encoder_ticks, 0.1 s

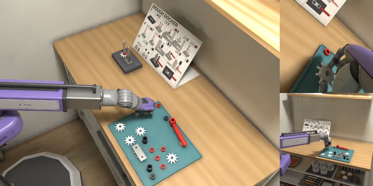R joints 40 81 118 20 -49 -35, 612 -398 36, 0 -1 -100, 97 -25 0, 16, tips 17 23 104, 17 73 105, 7 34 78, -8 30 71, -17 31 63. Torso joints 708. Base. Camera 29 -940 1172, 45 44 -78, 70 -71 0
2508,2972,118,2277,1495,1652,16,17,23,104,17,73,105,7,34,78,-8,30,71,-17,31,63,708,0,0,2048

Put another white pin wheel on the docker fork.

2492,2991,112,2261,1481,1680,12,17,26,104,18,71,105,7,34,78,-8,30,70,-17,31,64,708,0,0,2048
